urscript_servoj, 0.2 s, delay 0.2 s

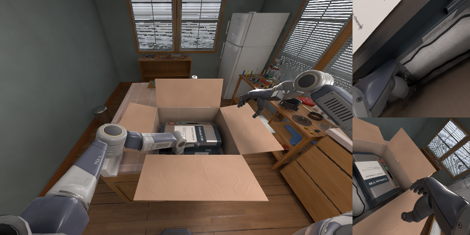R joints 66 92 -74 75 102 -66 -21, 578 -352 1317, 9 5 -99, 87 48 10, 70, tips 15 4 124, 21 89 126, 4 89 125, -13 89 122, -28 92 108. L joints 0 73 -113 55 86 -60 60, 464 -25 964, -57 0 -82, -82 0 57, 6, tips 15 -31 124, 16 -61 125, 6 -44 74, -10 -40 66, -22 -39 59. Torso joints 805. Base. Head 0 41. Camera 119 -2 1674, 75 0 -66, 0 -100 0
servoj([1.1598, 1.6048, -1.2912, 1.3176, 1.7884, -1.1432, -0.3691]) # right
rq_move(69) # right
set_thumb([0.015, 0.004, 0.124]) # right
set_index([0.021, 0.089, 0.126]) # right
set_middle([0.004, 0.089, 0.125]) # right
set_ring([-0.013, 0.089, 0.122]) # right
set_little([-0.028, 0.092, 0.108]) # right
servoj([-0.0015, 1.2697, -1.9775, 0.9633, 1.5024, -1.0526, 1.0518]) # left
rq_move(238) # left
set_thumb([0.015, -0.031, 0.124]) # left
set_index([0.016, -0.061, 0.125]) # left
set_middle([0.006, -0.044, 0.074]) # left
set_ring([-0.010, -0.040, 0.066]) # left
set_little([-0.022, -0.039, 0.059]) # left
set_torso([0.805])
set_base([0.000, 0.000, 0.0000])
set_head([0.0009, 0.7214])

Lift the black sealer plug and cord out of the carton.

servoj([1.1591, 1.6046, -1.2914, 1.3163, 1.7885, -1.1434, -0.3696]) # right
set_thumb([0.015, 0.005, 0.124]) # right
set_ring([-0.013, 0.090, 0.122]) # right
set_little([-0.028, 0.092, 0.109]) # right
servoj([0.0038, 1.2641, -1.9821, 0.9796, 1.4903, -1.0484, 1.0681]) # left
rq_move(254) # left
set_thumb([0.015, -0.037, 0.124]) # left
set_index([0.016, -0.055, 0.125]) # left
set_middle([0.006, -0.044, 0.075]) # left
set_little([-0.021, -0.038, 0.059]) # left
set_base([0.000, 0.000, -0.0002])
set_head([0.0006, 0.7200])
